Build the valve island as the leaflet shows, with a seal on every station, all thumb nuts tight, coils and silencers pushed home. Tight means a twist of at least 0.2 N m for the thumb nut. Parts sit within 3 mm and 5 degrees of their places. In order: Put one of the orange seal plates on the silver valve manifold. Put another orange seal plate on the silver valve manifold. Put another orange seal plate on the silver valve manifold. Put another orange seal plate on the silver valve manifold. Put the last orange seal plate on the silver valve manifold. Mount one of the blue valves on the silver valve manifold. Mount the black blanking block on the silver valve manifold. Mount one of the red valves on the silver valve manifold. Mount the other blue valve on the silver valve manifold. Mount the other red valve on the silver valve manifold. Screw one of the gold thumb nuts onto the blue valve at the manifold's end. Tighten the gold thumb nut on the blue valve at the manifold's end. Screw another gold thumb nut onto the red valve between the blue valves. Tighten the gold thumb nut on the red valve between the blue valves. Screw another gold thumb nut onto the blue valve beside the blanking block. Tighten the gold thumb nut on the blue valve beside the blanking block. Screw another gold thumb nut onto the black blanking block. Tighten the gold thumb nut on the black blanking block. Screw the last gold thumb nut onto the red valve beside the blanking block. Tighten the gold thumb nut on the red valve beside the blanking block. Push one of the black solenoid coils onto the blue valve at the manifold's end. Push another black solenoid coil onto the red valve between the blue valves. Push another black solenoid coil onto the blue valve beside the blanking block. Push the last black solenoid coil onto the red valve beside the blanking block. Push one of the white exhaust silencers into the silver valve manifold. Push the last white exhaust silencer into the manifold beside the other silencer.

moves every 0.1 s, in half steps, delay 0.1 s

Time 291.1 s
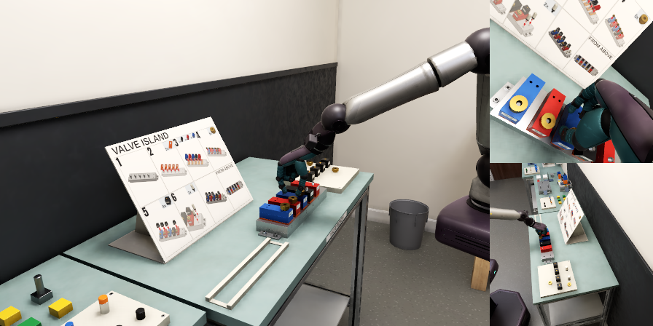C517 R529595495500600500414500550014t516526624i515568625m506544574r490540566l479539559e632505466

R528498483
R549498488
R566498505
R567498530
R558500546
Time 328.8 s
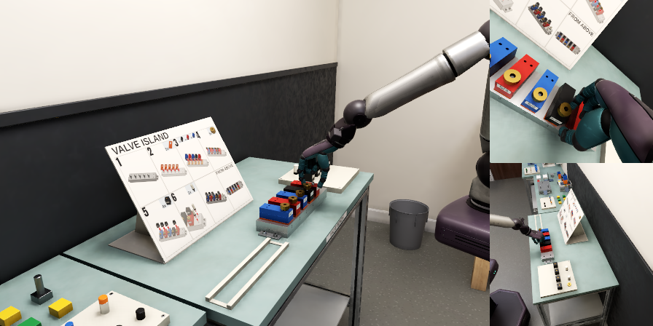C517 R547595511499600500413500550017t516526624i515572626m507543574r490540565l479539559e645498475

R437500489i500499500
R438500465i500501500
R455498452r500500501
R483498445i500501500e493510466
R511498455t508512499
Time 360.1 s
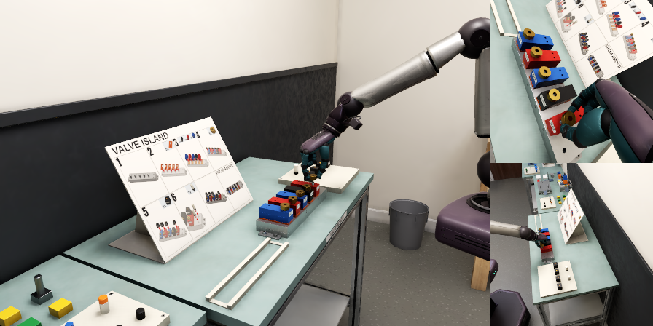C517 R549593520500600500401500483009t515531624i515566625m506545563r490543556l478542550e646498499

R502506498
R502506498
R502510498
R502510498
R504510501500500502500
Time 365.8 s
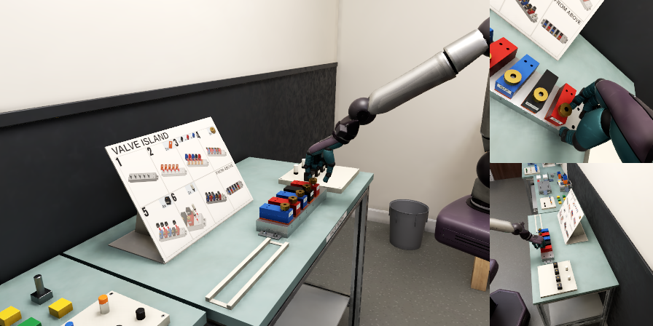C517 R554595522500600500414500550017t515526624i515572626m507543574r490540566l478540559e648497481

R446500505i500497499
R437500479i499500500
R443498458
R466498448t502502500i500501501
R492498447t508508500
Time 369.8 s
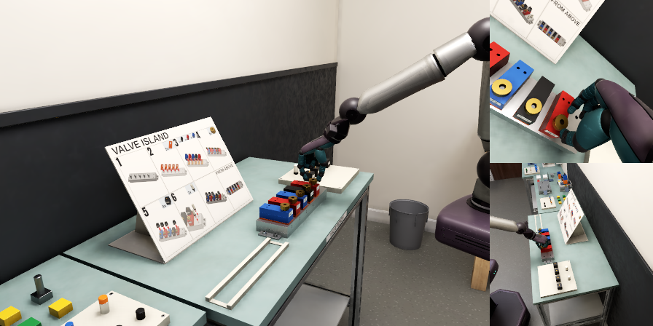C517 R546596522501600500414500550021t508519624i515567625m507543574r490540566l478540559e641499480

R471498461t508508500
Rt508513499e489506482
Rt503507499
Rt500501500
Rt498498500
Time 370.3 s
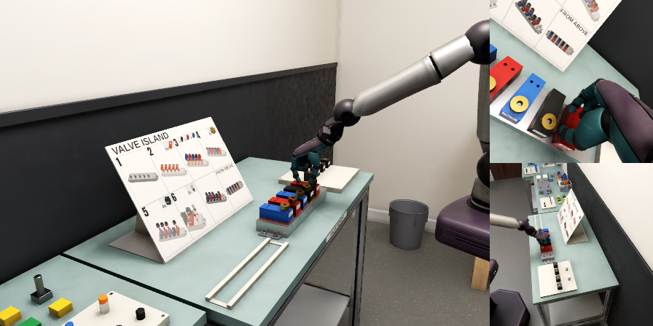C517 R542595517500600500414500550012t517528624i515568625m507543574r490540566l478540559e639500477

hold
R504498499
R517498489
R532498482
R553498490
R567498510
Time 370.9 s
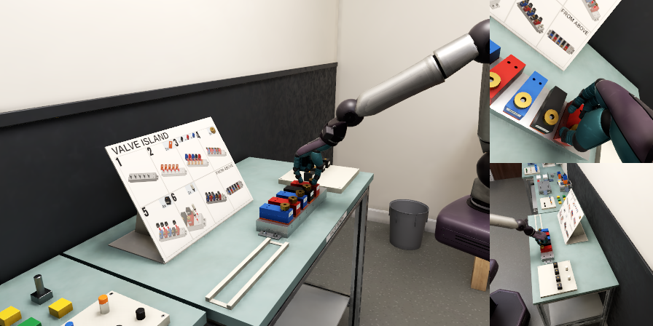C517 R544595516500600500414500550015t515526624i515568625m507543574r490540566l478540559e640500476

R567498534
R553498550
R527502557
R497502544i500488498
R460498518i500493499
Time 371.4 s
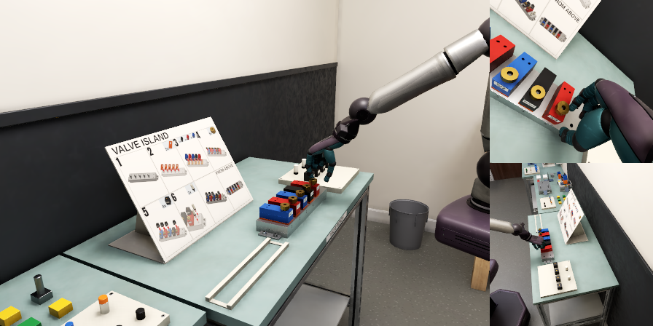C517 R554595523500600500414500550016t515526624i515570626m507543574r490540566l478540559e648497480

R438498494i500498500
R439500467i500501500
R453498452i500501500
R480498447t505505500
R507498455t509511500
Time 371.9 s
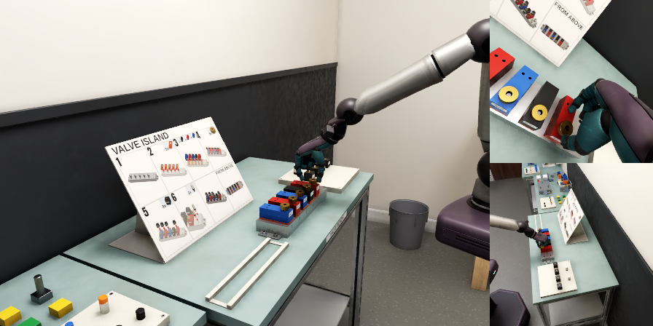C517 R544595520500600500414500550024t510517625i515567625m507543574r490540566l478540559e640499479

R542498482t505509499
R566498507t501502500
R567498532t499499500
R554498548
R528502555
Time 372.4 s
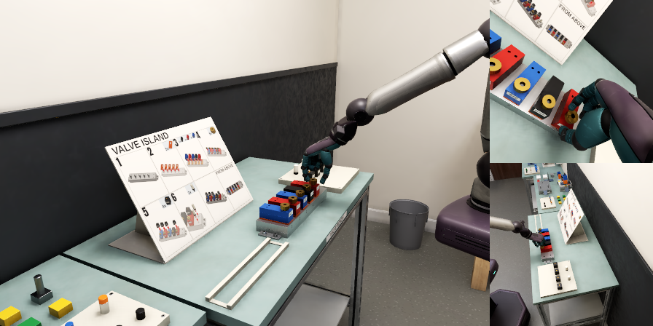C517 R551595518499600500413499550018t516527624i515576626m507543574r490540566l478540559e646498478

R497502544i500488499
R460500518
R438500494i500499500
R439500467
R453498452
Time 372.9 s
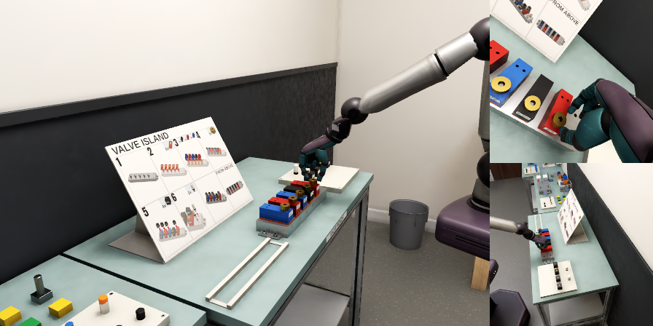C517 R548596524500600500414500550016t514524625i515567625m507543574r490540566l478540559e643498481

R480496447e491506465
R507496455t508511499e514498472
R543498480t504508499
R566498507t501502500
R567498532t499499500
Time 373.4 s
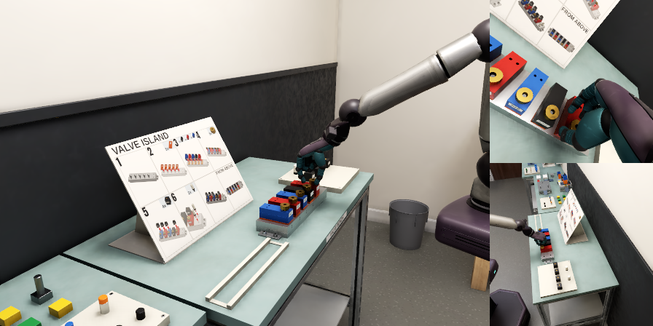C517 R547595516500600500414500550013t516527624i515567625m507543574r490540566l478540559e642499476

R553500550
R528502555t499499500
R499504545i500489499
R460500518
R438500494i500499500
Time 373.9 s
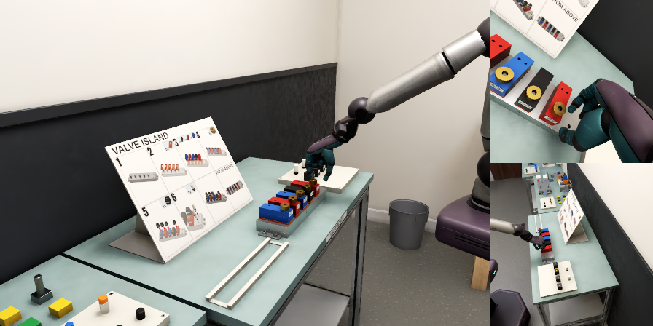C517 R553595524500600500414500550015t515525624i515567625m507543574r490540566l478540559e647497480

R437500467
R453498452
R481498445t505505500
R507496455t508512500
R544498482t504509499
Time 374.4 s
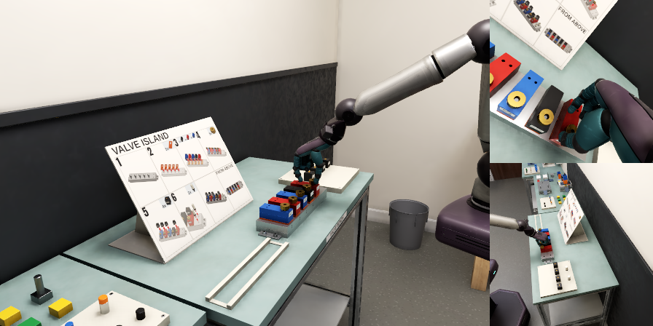C517 R543595517500600500413500550018t514523625i515567625m507543574r490540566l478540559e639500477

R566498507t501502500
R567498532t499499500
R554498548
R527502557
R499504545i500489498
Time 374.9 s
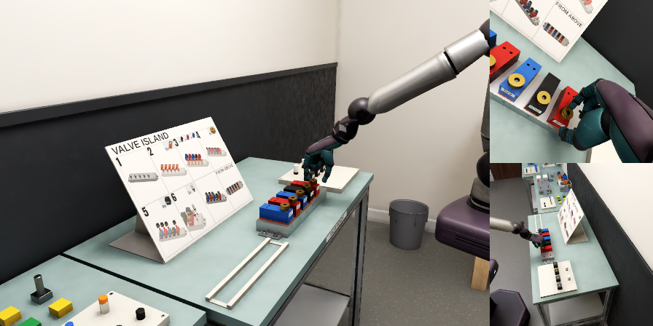C517 R553595520499600500413499550018t515526625i515576626m507543574r490540566l478540559e648497478

R460500518i500493499
R438500494i500499500
R439500467
R453500452
R479498445i500501500
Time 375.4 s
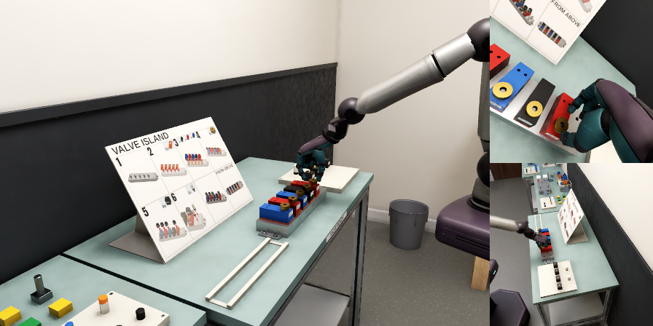C517 R546595522501600500414500550021t508519625i515567625m507543574r490540566l478540559e641499479

R507498455t509511499
R542498482t505509499
R568498508t501502500
R567496534t499499500
R554498548
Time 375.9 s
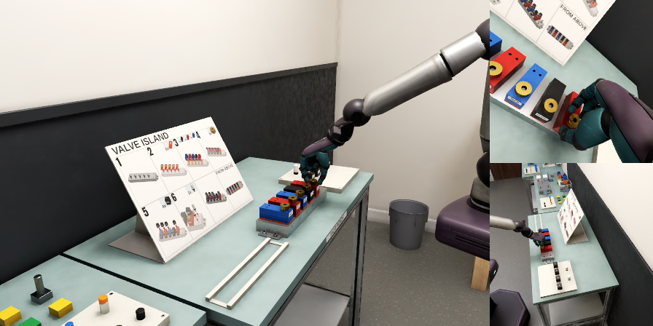C517 R550595517499600500413499550016t516527624i516573626m507543574r490540566l478540559e646498477

R527502557i499495499
R497506544i500490499e474508507
R460502518i500494499
R438500494i500499500
R439498467
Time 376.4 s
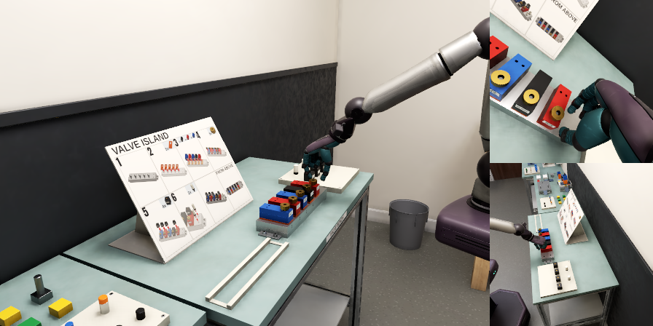C517 R550595524500600500414500550014t515526624i515566625m507543574r490540566l478540559e645498480

R453498452
R481498445
R508500453t509511500
R542500482t505509499
R566498507t501502500
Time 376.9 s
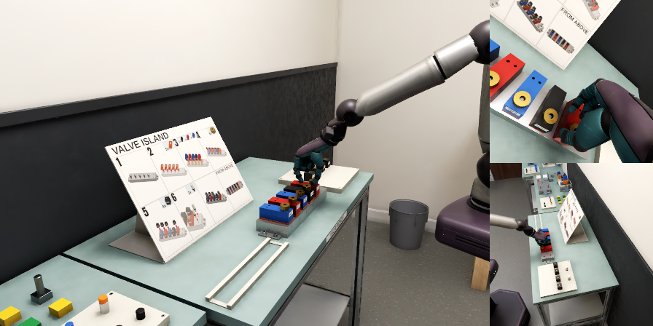C517 R544596516500600500413500550015t515526624i515567625m507543574r490540566l478540559e640500475

R567496534
R554498548t499498500
R528502555t499499500
R497508544i499495499
R459506520
